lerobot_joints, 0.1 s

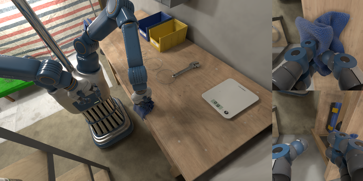R joints 1 35 44 113 -35 48 -32, 371 79 146, 0 30 -95, -10 95 30, 30, tips 0 -27 116, 15 25 117, -15 25 117. L joints 38 37 35 100 130 -57 112, 480 298 38, 0 0 -100, 0 100 0, 0, tips 0 12 117, 19 -7 119, -14 -9 120. Torso joints 160. Camera 825 170 642, -58 18 -80, 47 87 -14
{"right_j1.pos": 0.8, "right_j2.pos": 34.5, "right_j3.pos": 43.9, "right_j4.pos": 112.9, "right_j5.pos": -34.9, "right_j6.pos": 48.3, "right_j7.pos": -32.4, "right_grip.pos": 26, "right_thumb_x.pos": 0.0, "right_thumb_y.pos": -27.4, "right_thumb_z.pos": 115.8, "right_index_x.pos": 15.3, "right_index_y.pos": 25.3, "right_index_z.pos": 117.4, "right_middle_x.pos": -15.5, "right_middle_y.pos": 25.3, "right_middle_z.pos": 117.1, "left_j1.pos": 37.8, "left_j2.pos": 37.0, "left_j3.pos": 34.6, "left_j4.pos": 99.7, "left_j5.pos": 130.0, "left_j6.pos": -56.8, "left_j7.pos": 112.3, "left_grip.pos": 0, "left_thumb_x.pos": 0.0, "left_thumb_y.pos": 12.1, "left_thumb_z.pos": 116.6, "left_index_x.pos": 18.6, "left_index_y.pos": -7.3, "left_index_z.pos": 119.2, "left_middle_x.pos": -14.5, "left_middle_y.pos": -9.3, "left_middle_z.pos": 120.1, "t1.pos": 159.9}

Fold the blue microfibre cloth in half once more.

{"right_j1.pos": 0.8, "right_j2.pos": 34.6, "right_j3.pos": 43.9, "right_j4.pos": 112.8, "right_j5.pos": -34.9, "right_j6.pos": 48.3, "right_j7.pos": -32.4, "right_grip.pos": 26, "right_thumb_x.pos": 0.0, "right_thumb_y.pos": -27.1, "right_thumb_z.pos": 115.7, "right_index_x.pos": 15.4, "right_index_y.pos": 25.4, "right_index_z.pos": 117.4, "right_middle_x.pos": -15.5, "right_middle_y.pos": 26.1, "right_middle_z.pos": 117.9, "left_j1.pos": 37.7, "left_j2.pos": 37.5, "left_j3.pos": 34.3, "left_j4.pos": 99.7, "left_j5.pos": 129.7, "left_j6.pos": -56.4, "left_j7.pos": 112.5, "left_grip.pos": 0, "left_thumb_x.pos": 0.0, "left_thumb_y.pos": -3.1, "left_thumb_z.pos": 105.7, "left_index_x.pos": 14.7, "left_index_y.pos": 3.6, "left_index_z.pos": 113.2, "left_middle_x.pos": -15.2, "left_middle_y.pos": 3.4, "left_middle_z.pos": 112.7, "t1.pos": 159.8}
